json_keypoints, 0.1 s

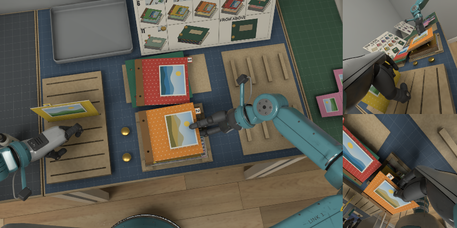R 434 -240 68, -2 99 -14, -2 -14 -99, 0, tips 15 41 124, 21 54 125, 2 54 125. L 432 93 82, 12 -32 -94, -57 75 -33, 27, tips 16 -18 107, 16 -77 107, 6 -43 74. Base. Camera 199 -143 979, 29 -4 -95, -14 -99 0
{"right": {"points": [436.3, -359.3, 84.4, 434.0, -239.1, 77.8, 433.7, -241.9, 58.0], "thumb": [14.9, 41.3, 123.7], "index": [21.1, 53.9, 125.2], "middle": [1.9, 53.9, 124.7]}, "left": {"points": [417.1, 131.1, 194.2, 418.1, 110.4, 73.7, 445.1, 74.6, 89.4], "thumb": [16.0, -17.5, 106.8], "index": [16.2, -76.7, 107.5], "middle": [6.3, -43.3, 74.1]}, "base": [0.0, 0.0, 0.000]}

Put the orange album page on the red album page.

{"right": {"points": [436.0, -361.4, 84.5, 433.7, -241.2, 79.0, 433.4, -243.7, 59.2], "thumb": [22.4, 81.6, 98.6], "index": [18.4, 25.4, 108.8], "middle": [5.3, 38.9, 116.0]}, "left": {"points": [417.0, 131.1, 194.3, 418.1, 110.3, 73.8, 444.9, 74.7, 89.4], "thumb": [15.6, -16.9, 106.7], "index": [16.3, -76.6, 107.6], "middle": [6.3, -43.3, 74.2]}}
